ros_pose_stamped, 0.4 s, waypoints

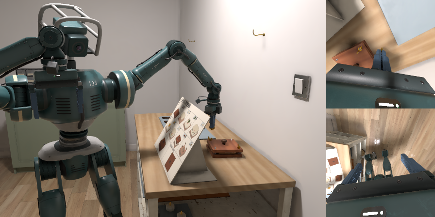R 397 -125 334, 0 0 -100, 0 -100 0, 110. L 178 685 102, -1 1 -100, -39 92 1, 2. Base. Camera 1178 -250 516, -83 51 -23, 53 85 0
right_pose: {position: {x: 0.3974, y: -0.1252, z: 0.3338}, orientation: {x: 1.000, y: 0.000, z: 0.000, w: 0.000}}
right_gripper: {position: 0.1100}
left_pose: {position: {x: 0.1783, y: 0.6848, z: 0.1016}, orientation: {x: 0.197, y: -0.980, z: -0.004, w: 0.003}}
left_gripper: {position: 0.0020}
base: {forward: 0.0000, left: 0.0000, turn_left: 0.000}

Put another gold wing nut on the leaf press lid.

right_pose: {position: {x: 0.3974, y: -0.1254, z: 0.3338}, orientation: {x: 1.000, y: 0.000, z: 0.000, w: 0.000}}
left_pose: {position: {x: 0.3050, y: 0.5945, z: 0.1127}, orientation: {x: 0.306, y: -0.952, z: -0.001, w: 0.000}}
left_gripper: {position: 0.0000}
base: {forward: -0.0001, left: 0.0000, turn_left: 0.000}
